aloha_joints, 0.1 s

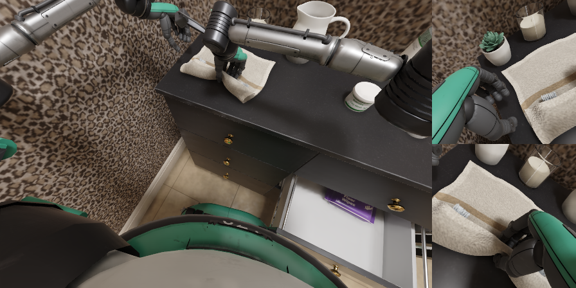R joints 90 4 -91 78 48 -80 98, 557 116 870, -3 17 -99, 96 -27 -7, 13, tips 15 33 125, 21 61 126, 4 61 125, -13 58 122, -28 59 109. L joints 77 59 -67 84 90 -50 2, 628 268 917, 1 -24 -97, -94 33 -9, 36, tips 15 -21 124, 21 -73 126, 4 -73 125, -13 -73 122, -28 -75 110. Torso joints 221. Base. Head 14 55. Camera 132 18 1250, 42 14 -89, 24 -97 -4
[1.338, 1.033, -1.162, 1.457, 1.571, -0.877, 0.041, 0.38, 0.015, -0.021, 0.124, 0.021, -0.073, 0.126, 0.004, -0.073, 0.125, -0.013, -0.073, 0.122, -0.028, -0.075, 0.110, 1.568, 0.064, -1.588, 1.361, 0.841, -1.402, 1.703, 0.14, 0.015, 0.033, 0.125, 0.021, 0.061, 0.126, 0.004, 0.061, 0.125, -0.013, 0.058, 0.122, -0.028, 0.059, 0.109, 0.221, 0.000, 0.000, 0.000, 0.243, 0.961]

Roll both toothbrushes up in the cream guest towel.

[1.305, 1.133, -1.166, 1.604, 1.485, -0.792, 0.204, 0.43, 0.015, -0.020, 0.124, 0.021, -0.074, 0.126, 0.004, -0.074, 0.125, -0.013, -0.074, 0.122, -0.028, -0.076, 0.110, 1.561, 0.049, -1.545, 1.291, 0.921, -1.410, 1.634, 0.00, 0.016, 0.041, 0.122, 0.020, 0.057, 0.124, 0.004, 0.060, 0.125, -0.013, 0.057, 0.122, -0.028, 0.057, 0.109, 0.221, 0.000, 0.000, 0.000, 0.242, 0.959]
